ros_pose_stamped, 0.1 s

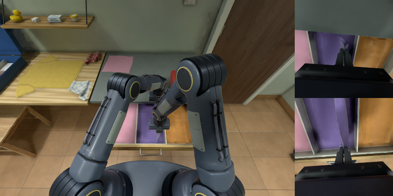R 365 -64 805, 0 0 -100, 0 -100 0, 2. L 558 -66 805, 0 1 -100, -1 -100 -1, 2. Base. Head 0 52. Camera 49 0 1536, 61 0 -79, 0 -100 0
right_pose: {position: {x: 0.3646, y: -0.0645, z: 0.8045}, orientation: {x: -1.000, y: -0.002, z: 0.000, w: 0.001}}
right_gripper: {position: 0.0024}
left_pose: {position: {x: 0.5576, y: -0.0665, z: 0.8050}, orientation: {x: -1.000, y: 0.003, z: -0.001, w: 0.003}}
left_gripper: {position: 0.0023}
base: {forward: 0.0000, left: 0.0000, turn_left: 0.000}
head: {pan: 0.000, tilt: 0.907}

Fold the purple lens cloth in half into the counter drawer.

right_pose: {position: {x: 0.3644, y: -0.0800, z: 0.7917}, orientation: {x: -1.000, y: -0.001, z: 0.000, w: 0.001}}
right_gripper: {position: 0.0000}
left_pose: {position: {x: 0.5583, y: -0.0821, z: 0.7918}, orientation: {x: -1.000, y: 0.003, z: -0.002, w: 0.001}}
left_gripper: {position: 0.0000}
base: {forward: 0.0000, left: -0.0001, turn_left: 0.000}
head: {pan: -0.001, tilt: 0.907}
